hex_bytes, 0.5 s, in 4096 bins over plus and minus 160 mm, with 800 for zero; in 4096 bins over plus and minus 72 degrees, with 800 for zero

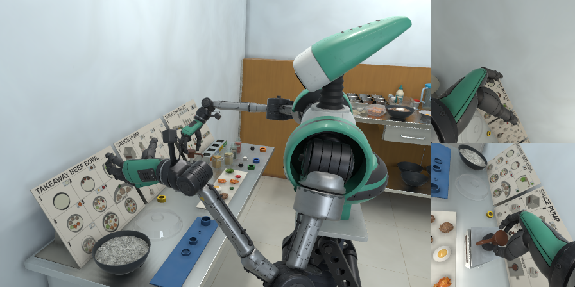R -104 599 1504, 1 100 0, -83 0 -56, 44, tips 15 17 124, 25 75 125, 6 76 125, -10 42 59, -22 41 53. L -204 326 814, -34 -10 94, 91 -28 30, 96, tips 15 12 123, 21 -106 124, 4 -106 125, -13 -107 122, -28 -104 102. Base. Camera 797, 0 35 94, 100 -1 0

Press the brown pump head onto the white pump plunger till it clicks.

B076F35B379F9ADA4671F8008008007F47F98018008008008027EF8408017F9831800800800800800800000800800800800800800800800800800800800800800800800800800
